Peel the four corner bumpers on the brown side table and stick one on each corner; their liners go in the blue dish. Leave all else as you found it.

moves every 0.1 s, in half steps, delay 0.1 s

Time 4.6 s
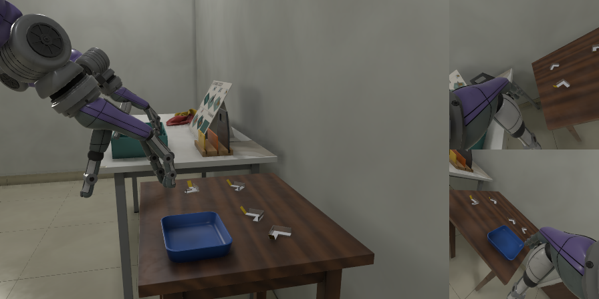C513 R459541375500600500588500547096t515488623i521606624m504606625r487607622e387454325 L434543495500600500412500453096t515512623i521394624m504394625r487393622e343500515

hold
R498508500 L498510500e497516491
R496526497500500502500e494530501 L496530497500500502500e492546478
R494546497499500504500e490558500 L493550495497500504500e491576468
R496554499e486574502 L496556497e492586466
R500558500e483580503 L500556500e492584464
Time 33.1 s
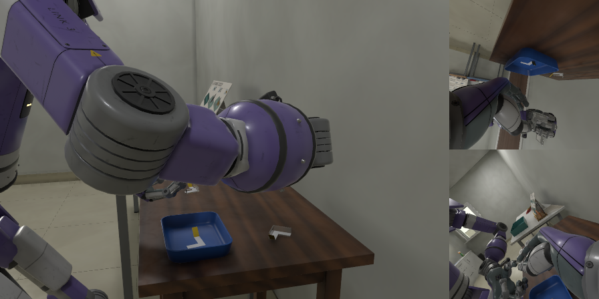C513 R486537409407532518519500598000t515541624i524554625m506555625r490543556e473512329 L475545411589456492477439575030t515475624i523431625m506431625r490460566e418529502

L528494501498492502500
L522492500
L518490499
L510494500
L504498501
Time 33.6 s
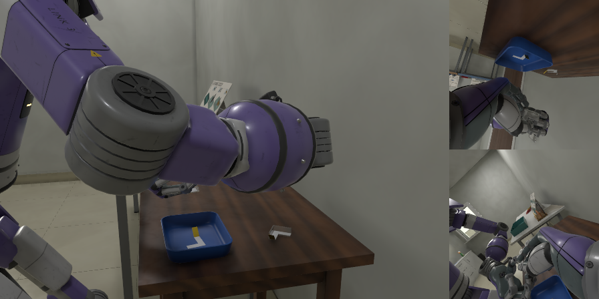C513 R486537409407532518519500598000t515541624i524554625m506555625r490543556e473512329 L482543412590456497473439575030t515475624i523431625m506431625r490460566e421530500

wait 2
Lt500498500i500503500m500502500
Lt500495500i500505500m500505500
Li500505500
Lt500496500i500505500m500505500
Lt500496500i500505500m500505500
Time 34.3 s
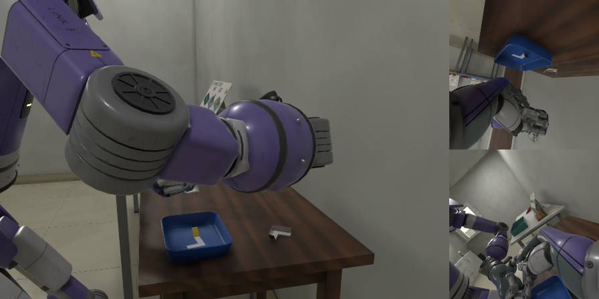C513 R486537409407532518519500598000t515541624i524554625m506555625r490543556e473512329 L483543412590456497473439575022t515472624i524435625m506435625r490460566e421530500

Ri499494498m500493497 Li500501500m500505500
Lt500501500m500505500
Lt500499500i500503500m500501500
Lt500493498i499506498m500502498r500500499
Lt501488497i499507498m500503498r500500497
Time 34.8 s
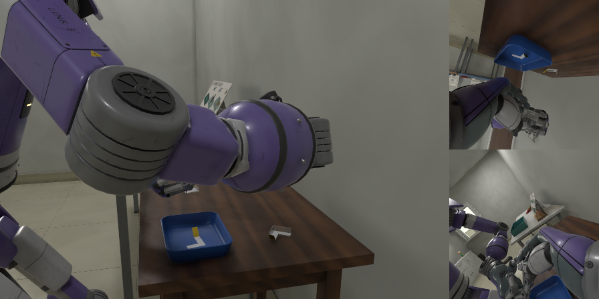C513 R486537409407532518519500598000t515541624i525554625m506555625r490543556e473512329 L483543412590457497473439575018t515471625i524437626m506440626r490460566e421530500

Lm500504498
Lr500500497
Lr500500497
Li499506498
Lr500500497
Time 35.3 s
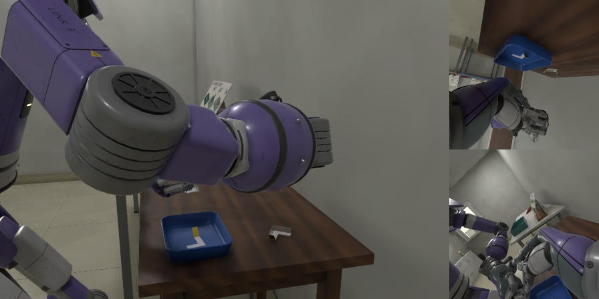C513 R486537409407532518519500598000t515541624i525554625m506555625r490543556e473512329 L483543412590457497473439575014t515468624i524439625m506440625r490459561e421530500

hold
Lt501490497m500505498r500499497
Rt501509497i498496498m500494497 Li499507498r500499497
Rt500503499i499499499m500498499 Lt502489497
Rt500499500i500501500m500501500 Lr500499498
Rt500499500i501501500m500501500
Rt500498500i501502500m500502500 Lt501488497r499498499
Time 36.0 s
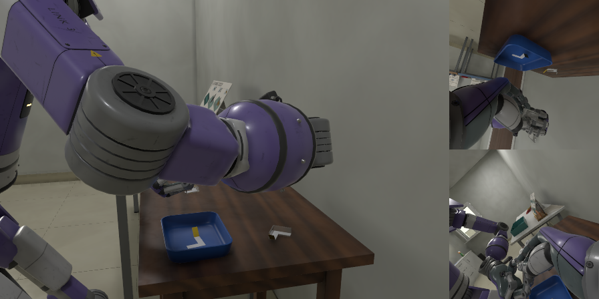C513 R486537409407532518519500598000t515540624i524555625m506556626r490543556e473512329 L483543412590457497473439575014t515468624i524439625m507440625r490458556e421530500

Rt500498500i500502500m500502500 Lm499506498
Rt500496500i500504500m500504500
Rt500496500m500503500r500499503 Li498508498
Ri500502500r500498505 Lt502488496
Lt502487496
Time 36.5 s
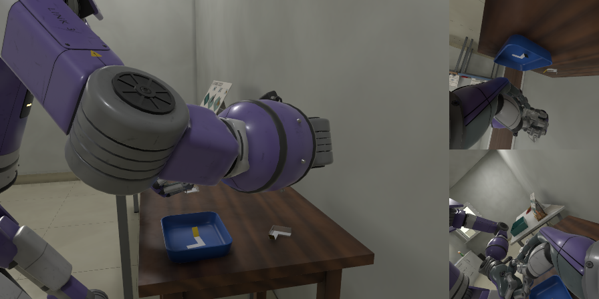C513 R486537409407532518519500598008t514536624i525559625m506559625r490543556e473512329 L483543412590456497473439575013t515468624i524439625m506440625r489456555e421530500

hold
hold
R504500501
R514496498
R527490495r500500501
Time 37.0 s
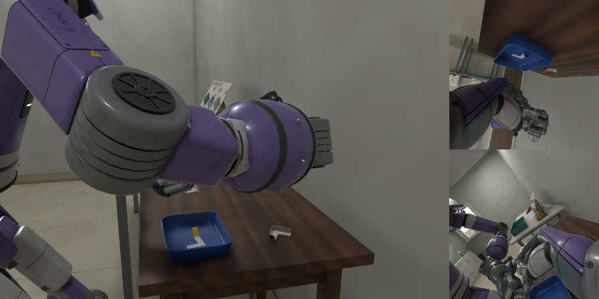C513 R486537409407532518519500598010t514534624i525560625m506560625r490541561e473512329 L483543412590456497473439575013t516467624i524439626m506440625r489456555e421530500

R534488494i499500500r500500503
R532488493r500499504
R521492498
Rr500500502 Lt500487496
hold
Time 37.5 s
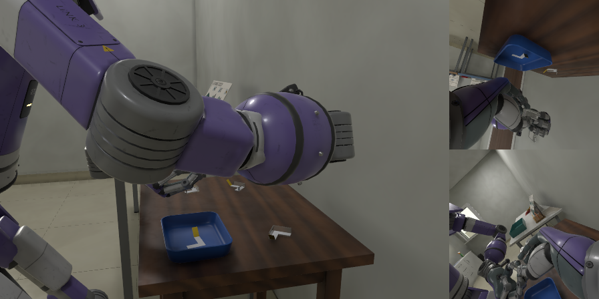C513 R493535408407532518519500598010t515535624i524560625m506560625r490540565e477510332 L483543412590457497473439575013t516467624i524439626m506440625r489456555e421530500

Rr500500501
R502500498 L498502500
R509498497 L480510501
R517496497499502496500 L462518508502500502500
R513498496497502491500e505486493 L462522534508504512500
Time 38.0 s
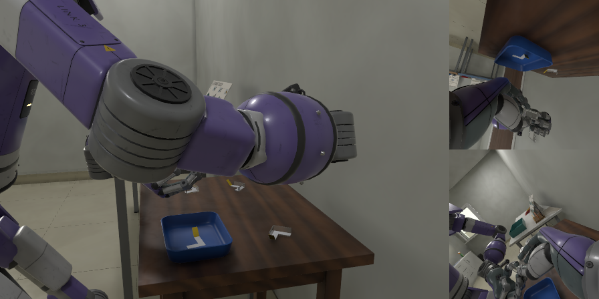C513 R494535408407532518519500598010t515535624i524560625m506560625r490540566e477510333 L481544412590456497473440575013t515467624i524439626m506440625r489456555e420530500

R507502495498504486500 L471522560515508521500
R502506498497506481500 L483522576520510526500e486438579
R500508500498506479500 L486520579522510528500e491428578
R498508498498506479500 L488518579522510528500e488424571
R498508498496508479500 L490516580522508528500e485420564
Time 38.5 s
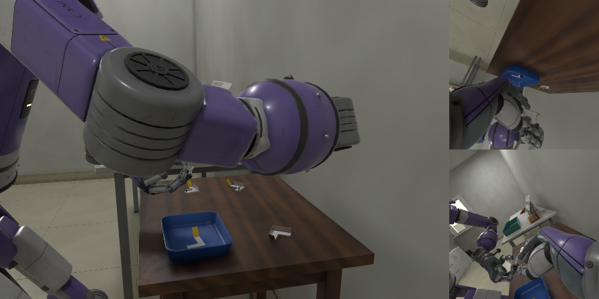C513 R496536407413545521523499597010t515535624i524560625m506560625r490540566e477507329 L474550427596475486491426567013t515467624i524439626m506440625r489456555e415518516

R496508497496508477500 L492516580523508528500
R496508497496506477500 L491516578522510528500
R498510498496506477500 L489516577522512528500
R498510498498508479500 L487514573522510528500
R496510499498508479500 L486512569523510528500
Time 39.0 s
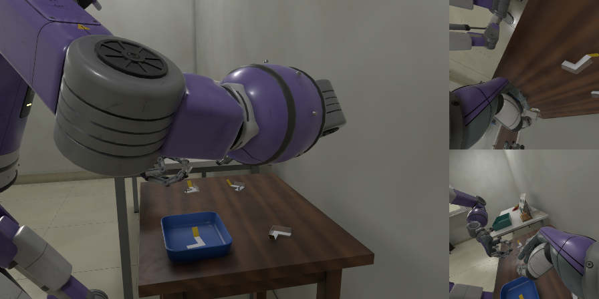C513 R496539407426563524528497596010t515535624i524560625m506560625r490540566e473505322 L471556448597505475517415550013t515467624i524439626m506440625r489456555e409496531

R496508499496506477500 L483510564523512528500
R498508498496506477500 L482508560522514526500
R496510497498508477500 L480506559524514526500
R496510499498508479500 L476506555524514526500e476460508
R496510499496506479500 L473504550524516526500e471472505
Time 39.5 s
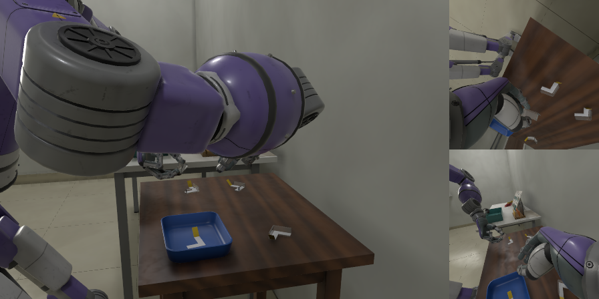C513 R496542406442577526534494594010t515535624i524560625m506560625r490540566e469503316 L466559464589534469543414529013t515467624i524439626m506440625r489456555e405479537

R496510499496506477500 L470504546522518526500e469482503
R496510497496508477500 L470502544524518526500e480488501
R496510497498508477500 L467502539524518526500e484492501
R496512497496506477500 L465500537522520526500e492492501
R496512499496506479500 L464500534522520526500
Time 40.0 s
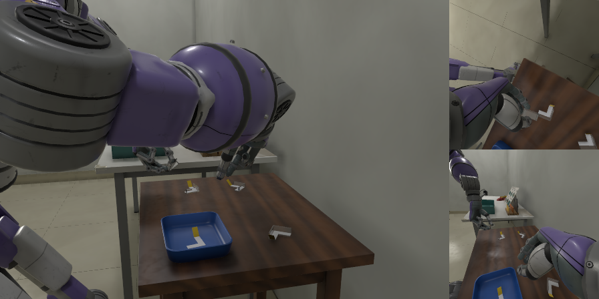C513 R496545406461588526538489592010t515535624i524560625m506560625r490540566e465501310 L457561476572560466565424504013t515467624i524439626m506440625r489456555e397473537

R496510499496506479500 L466498533524520524500
R496510499498508477500 L464498532524520526500
R496512499498508477500 L464498532524520526500
R496512499496506477500 L464500532524520524500
R496512499496506477500 L464502530524520524500
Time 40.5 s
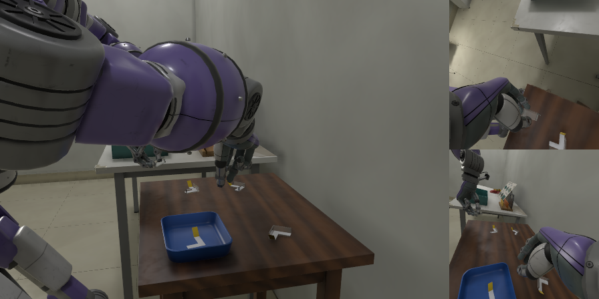C513 R496549406482595525542484590010t515535624i524560625m506560625r490540566e461499307 L446561485549581468579443477013t515467624i524439626m506440625r489456555e397472538

R496512499496506479500 L464504530522518524500
R496510499496506479500t500499500 L464506530522518524500
R496510501497506481500 L467516529522518524500
R496508499499506484500e486506498 L469526525521518522500
R498508500498504486500e488504498 L481542517
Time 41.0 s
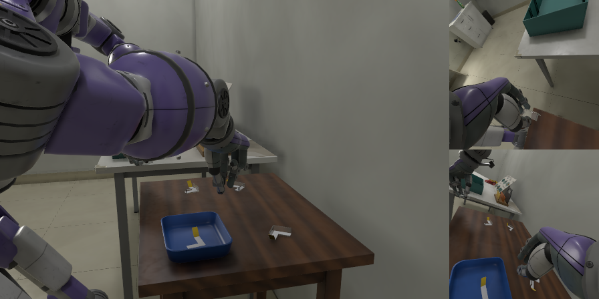C513 R495552406502598522543479588011t514534624i524560625m506560625r490540566e457501305 L435563493525595480583468454013t515467624i524439626m506440625r489456555e403473538

R498506500498504489500 L493548507505504505500
R498504502499502494500 L498534500
hold
L500500500
hold
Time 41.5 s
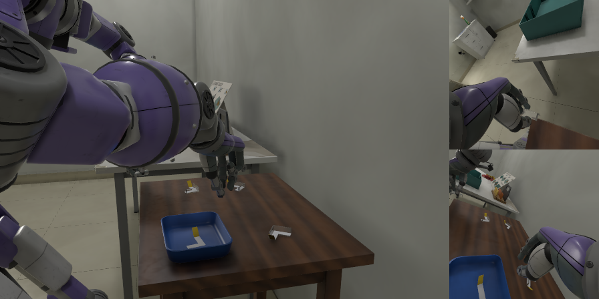C513 R495553406511597521543477587011t514534624i524560625m506560625r490540566e455502305 L432572495518597484582476448013t515467624i524439626m506440625r489456555e410477537

Lt502488496i498509497m500506497
hold
hold
L502512500
L502526498
